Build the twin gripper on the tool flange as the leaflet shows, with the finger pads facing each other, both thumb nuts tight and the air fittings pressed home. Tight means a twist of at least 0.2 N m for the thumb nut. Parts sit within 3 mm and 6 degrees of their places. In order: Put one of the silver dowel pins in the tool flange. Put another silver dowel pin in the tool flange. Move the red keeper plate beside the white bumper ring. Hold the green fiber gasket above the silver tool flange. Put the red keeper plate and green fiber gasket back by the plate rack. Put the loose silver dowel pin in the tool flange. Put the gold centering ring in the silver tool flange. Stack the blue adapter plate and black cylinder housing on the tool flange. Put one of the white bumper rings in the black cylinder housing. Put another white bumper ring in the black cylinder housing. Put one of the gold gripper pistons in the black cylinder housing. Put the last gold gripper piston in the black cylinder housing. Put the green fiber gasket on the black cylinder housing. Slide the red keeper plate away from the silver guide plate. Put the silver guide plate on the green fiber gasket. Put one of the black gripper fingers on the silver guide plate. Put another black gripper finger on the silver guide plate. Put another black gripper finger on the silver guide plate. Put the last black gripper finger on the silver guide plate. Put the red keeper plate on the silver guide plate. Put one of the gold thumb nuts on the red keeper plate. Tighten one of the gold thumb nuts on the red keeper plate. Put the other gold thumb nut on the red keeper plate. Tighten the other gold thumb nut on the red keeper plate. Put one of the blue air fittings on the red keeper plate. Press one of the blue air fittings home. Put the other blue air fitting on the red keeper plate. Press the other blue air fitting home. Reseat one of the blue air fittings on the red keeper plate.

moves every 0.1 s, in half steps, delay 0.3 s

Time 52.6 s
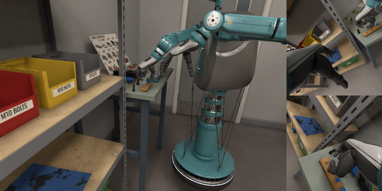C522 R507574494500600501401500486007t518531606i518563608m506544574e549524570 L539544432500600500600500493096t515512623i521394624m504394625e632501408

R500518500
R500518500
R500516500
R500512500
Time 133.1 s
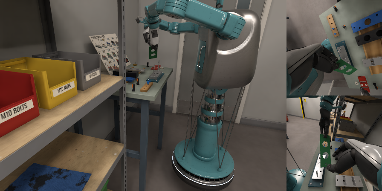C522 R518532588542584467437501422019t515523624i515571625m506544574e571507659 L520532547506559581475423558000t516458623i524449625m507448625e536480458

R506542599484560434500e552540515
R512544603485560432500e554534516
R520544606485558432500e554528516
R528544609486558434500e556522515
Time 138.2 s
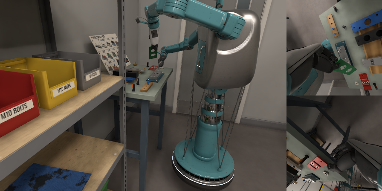C522 R540586665472500404499600500026t515526624i523567625m507568625e603536663 L520532547506559580475423559000t516458623i524449625m506449625e536480458

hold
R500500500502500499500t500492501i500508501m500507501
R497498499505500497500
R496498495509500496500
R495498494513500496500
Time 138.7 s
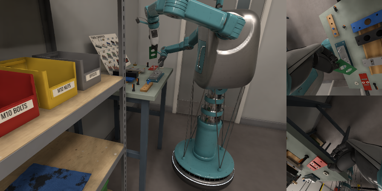C522 R540586665472500404499600500023t515528624i524566625m506566625e603536663 L520532547506559580475423559000t516458623i524449625m506449625e536480458

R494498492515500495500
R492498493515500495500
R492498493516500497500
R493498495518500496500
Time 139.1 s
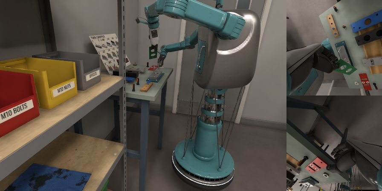C522 R539586664472509404502600508036t515521625i524573626m506573626e607535665 L520532547506559581475423559000t516458623i524449625m506449625e536480458

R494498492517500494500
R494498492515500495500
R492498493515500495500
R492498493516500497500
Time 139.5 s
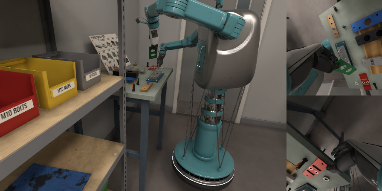C522 R538586663473522406506598521036t515521625i524573626m506573626e610532666 L520532547506559581475423559000t516458623i524449625m506449625e536480458

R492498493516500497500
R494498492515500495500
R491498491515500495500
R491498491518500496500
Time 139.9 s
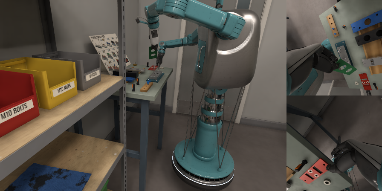C522 R536586661474535410509594534036t515521625i524573626m506573626e612528668 L520532547506559580475423559000t516458623i524449625m506449625e536480458

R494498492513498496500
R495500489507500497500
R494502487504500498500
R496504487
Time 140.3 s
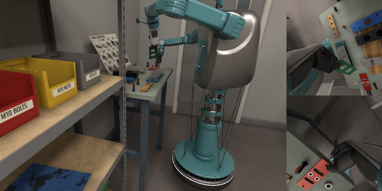C522 R535586659476546414512589544036t515521625i524573626m506573626e613526669 L520532547506559580475423559000t516458623i524449625m506449625e536480458

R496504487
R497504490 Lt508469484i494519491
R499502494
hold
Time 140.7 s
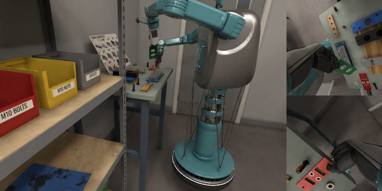C522 R534587657477548415513588546036t515521625i524573626m506573626e612526669 L520532547506559580475423559000t516458623i524449625m506449625e536480458

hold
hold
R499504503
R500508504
